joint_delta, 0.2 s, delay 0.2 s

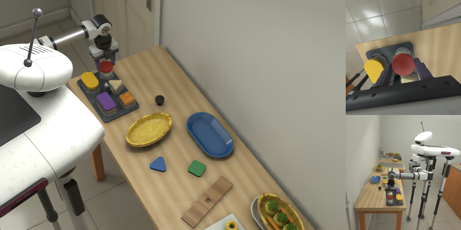R joints -94 98 87 103 82 91 90, 611 334 76, 0 0 -100, 99 -17 0, 59. Torso joints 598. Base. Camera -113 -763 1418, 45 42 -79, 73 -69 5

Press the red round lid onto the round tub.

R501495507500506495500486 B500500500
